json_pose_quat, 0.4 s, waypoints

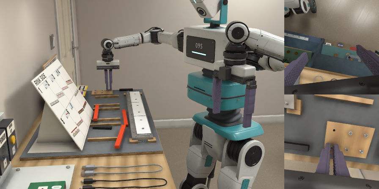R 342 -601 34, 0 0 -100, 93 -36 0, 8. L 310 400 180, 0 0 -100, 0 100 0, 128. Base. Camera 972 1128 531, -42 -86 -28, -90 44 -1
{"right": {"position": [0.342, -0.601, 0.034], "rotation": [0.000, -0.825, -0.565, 0.002], "gripper": 0.008}, "left": {"position": [0.310, 0.400, 0.180], "rotation": [0.000, 0.000, 1.000, 0.000], "gripper": 0.128}, "base": [0.000, 0.000, 0.000]}

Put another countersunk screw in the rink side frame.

{"right": {"position": [0.342, -0.601, 0.054], "rotation": [0.001, -0.826, -0.564, 0.000], "gripper": 0.006}}
